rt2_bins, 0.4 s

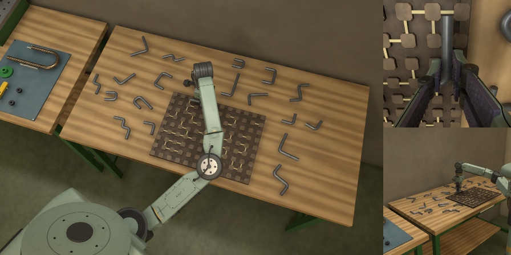R 825 153 50, 0 0 -100, 93 36 0, 13. Base. Camera 295 -263 1332, 29 27 -92, 63 -78 -3

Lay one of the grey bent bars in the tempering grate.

0 128 126 117 128 128 128 255 128 128 128
